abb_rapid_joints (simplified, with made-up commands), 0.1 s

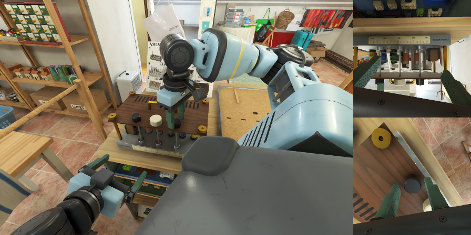R joints -45 101 86 128 101 -99 50, 369 -363 1014, 0 0 -100, 1 100 0, 44. L joints 107 15 -98 117 -156 40 -130, 411 -169 954, 33 -83 -45, 94 26 20, 110. Torso joints 410. Base. Head -55 40. Camera 161 -70 1326, 44 -63 -64, -82 -57 0
T_ROB_R: MoveAbsJ [-45.0,100.5,85.6,128.2,101.2,-98.7,49.8], v10, fine, tool0;
T_ROB_R: g_MoveTo 44.5;
T_ROB_L: MoveAbsJ [106.6,14.5,-98.1,116.9,-156.3,40.0,-130.0], v10, fine, tool0;
T_ROB_L: g_MoveTo 110.0;
Set_torso [410.0];
Set_base [0.0,0.0,0.0];
Set_head [-55.0,39.9];

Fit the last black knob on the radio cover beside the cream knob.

T_ROB_R: MoveAbsJ [-42.5,101.1,86.5,127.2,103.6,-101.1,49.8], v150, fine, tool0;
Set_base [0.1,0.0,0.0];
Set_head [-54.9,39.9];
